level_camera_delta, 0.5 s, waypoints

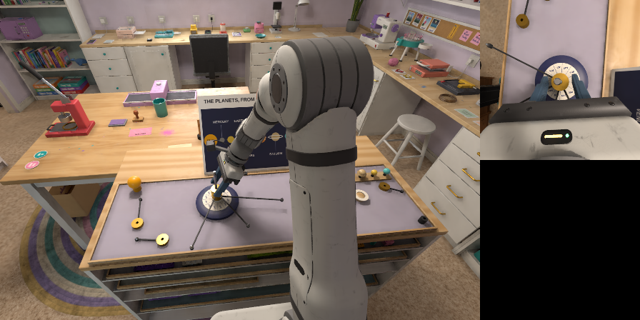R -78 569 492, -48 87 -13, -26 0 97, 47. Base. Camera 658, 0 67 74, 100 0 0

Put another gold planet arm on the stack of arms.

R498398500500496500500 B500500500
